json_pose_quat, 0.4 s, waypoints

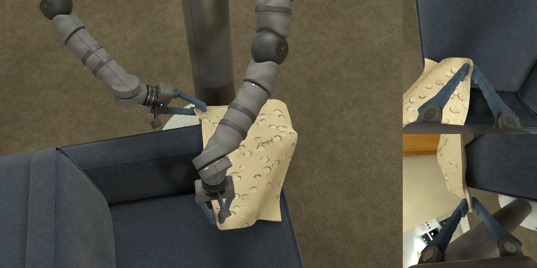R 276 45 626, -32 77 -55, 21 -51 -83, 6. L 623 187 598, 6 -1 -100, 39 -92 3, 4. Camera 1407 499 2091, -56 -23 -79, -27 96 -9
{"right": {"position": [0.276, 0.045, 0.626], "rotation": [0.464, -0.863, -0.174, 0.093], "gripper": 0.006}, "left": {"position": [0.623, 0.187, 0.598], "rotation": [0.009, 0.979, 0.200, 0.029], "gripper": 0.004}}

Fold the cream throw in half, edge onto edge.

{"right": {"position": [0.275, 0.042, 0.625], "rotation": [0.475, -0.857, -0.173, 0.095], "gripper": 0.014}, "left": {"position": [0.617, 0.181, 0.535], "rotation": [0.049, 0.973, 0.204, 0.100], "gripper": 0.015}}
